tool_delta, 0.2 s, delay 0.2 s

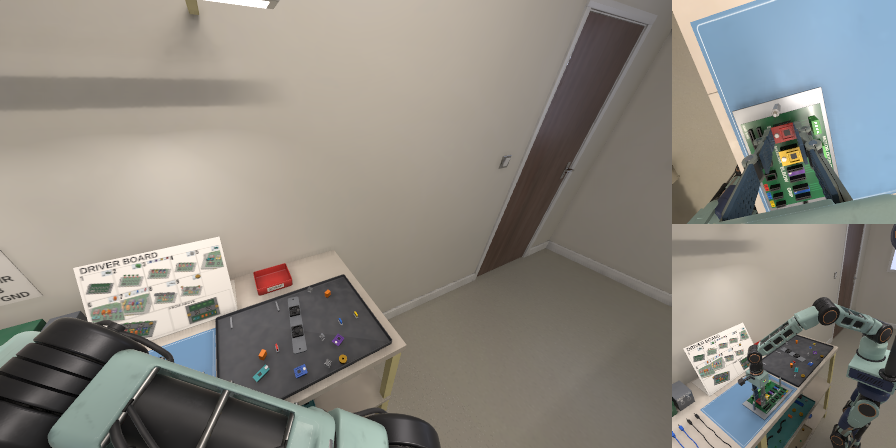R -536 694 211, 0 100 0, -42 0 91, 34. Base. Camera 742, 0 51 86, 100 0 0

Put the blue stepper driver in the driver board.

R500500498500500500515 B500500500
